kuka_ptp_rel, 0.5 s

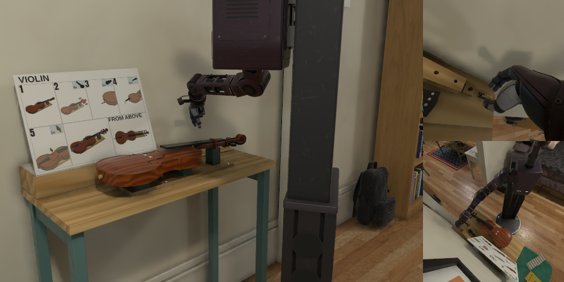R joints 4 44 11 71 9 -64 38, 388 -588 920, -17 -14 -98, 58 -81 1, 27, tips 13 20 104, 20 59 105, 5 59 105, -8 34 56, -18 32 49. Torso joints 831. Base. Camera -152 895 1248, 30 -92 -24, -95 -31 -1

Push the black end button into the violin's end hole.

PTP_REL {A1 10.28, A2 -3.76, A3 1.28, A4 -20.43, A5 -1.46, A6 12.47, A7 5.45}
GRIP(27.0)
